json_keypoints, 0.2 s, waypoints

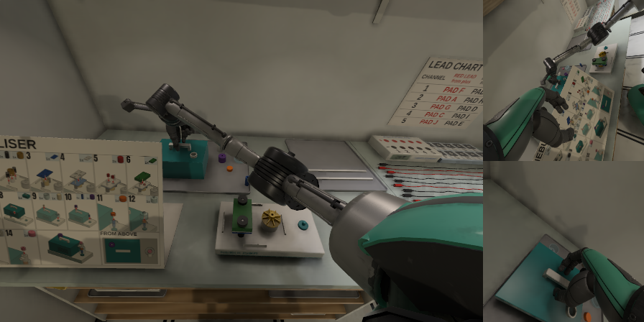R 700 -146 934, 0 1 -100, 87 -49 -1, 34, tips 15 22 125, 23 71 125, 6 71 125, -10 40 66, -22 39 59. L 494 194 1178, -2 0 -100, -31 95 1, 38, tips 15 -20 124, 24 -73 125, 6 -73 125, -10 -40 66, -22 -39 59. Base. Head -31 33. Camera 132 -45 1308, 65 -43 -63, -50 -86 6
{"right": {"points": [700.1, -147.1, 1053.7, 676.1, -132.7, 934.0, 723.1, -159.2, 933.5], "thumb": [14.9, 22.0, 124.6], "index": [23.5, 71.2, 125.2], "middle": [5.9, 70.7, 125.5], "ring": [-9.7, 40.3, 66.1], "little": [-21.5, 39.4, 59.1]}, "left": {"points": [496.0, 193.4, 1298.4, 485.0, 221.4, 1178.7, 503.2, 166.5, 1178.1], "thumb": [15.0, -20.2, 124.5], "index": [24.0, -72.8, 125.3], "middle": [6.1, -73.2, 125.3], "ring": [-9.7, -40.1, 65.8], "little": [-21.5, -38.6, 59.5]}, "base": [0.0, 0.0, 0.000], "head": [-0.533, 0.579]}

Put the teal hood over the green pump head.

{"right": {"points": [700.1, -147.1, 1050.1, 676.4, -132.6, 930.3, 723.5, -159.3, 930.0], "thumb": [15.0, 22.0, 124.6], "index": [23.5, 70.7, 125.8], "middle": [5.9, 70.9, 125.5], "ring": [-9.7, 40.8, 65.7], "little": [-21.2, 39.4, 58.7]}, "left": {"points": [495.7, 193.3, 1298.6, 484.7, 221.5, 1178.9, 502.9, 166.3, 1178.3], "thumb": [15.6, -19.8, 124.4], "index": [24.0, -72.7, 125.3], "ring": [-9.7, -40.2, 65.9], "little": [-21.2, -38.6, 58.7]}}
